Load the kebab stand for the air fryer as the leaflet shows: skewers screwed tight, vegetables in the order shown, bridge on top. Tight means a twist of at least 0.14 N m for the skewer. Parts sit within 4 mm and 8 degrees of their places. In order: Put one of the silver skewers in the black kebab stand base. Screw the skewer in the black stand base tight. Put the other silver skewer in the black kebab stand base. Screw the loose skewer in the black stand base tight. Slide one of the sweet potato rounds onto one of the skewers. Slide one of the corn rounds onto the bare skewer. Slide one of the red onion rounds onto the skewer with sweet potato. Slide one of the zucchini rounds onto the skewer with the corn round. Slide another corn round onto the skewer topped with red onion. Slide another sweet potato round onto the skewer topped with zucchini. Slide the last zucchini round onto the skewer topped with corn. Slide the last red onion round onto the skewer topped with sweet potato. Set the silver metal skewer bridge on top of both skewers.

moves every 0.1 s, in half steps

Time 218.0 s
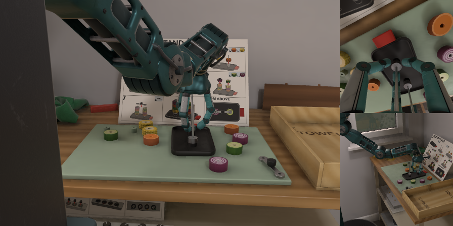C517 R516573458500600500556500417030t500477652i520512652m480512652e494523385

Re501512504
hold
Re503510503
hold
Re501510504
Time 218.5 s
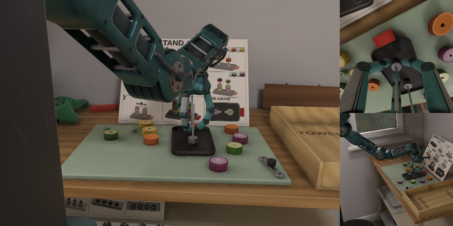C517 R516573457500600500556500417030t500477652i520512652m480512652e494526386

Re501508504
Re501512504
hold
Re501508504
Re501508504
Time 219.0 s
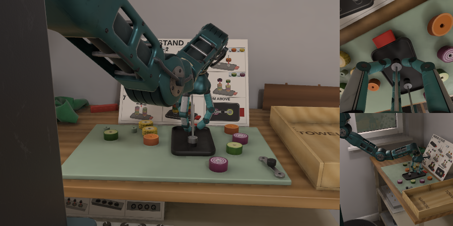C517 R516573458500600500556500417030t500477652i520512652m480512652e494528386

Re501510504
Re501508504
Re501508504
Re501508504
hold
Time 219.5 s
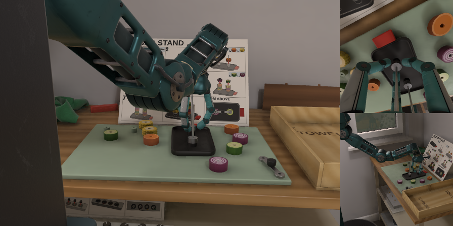C517 R516572458500600500556500417030t500477652i520512652m480512652e494530387

Re501508504
hold
Re501508504
Re501506504
hold
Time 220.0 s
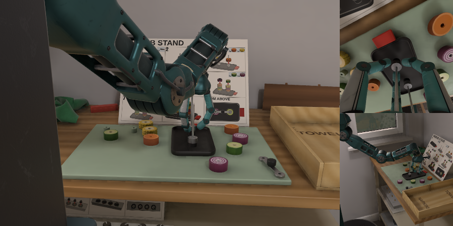C517 R516573458500600500556500417030t500477652i520512652m480512652e494532387

Re501506504
hold
Re501508504
hold
hold
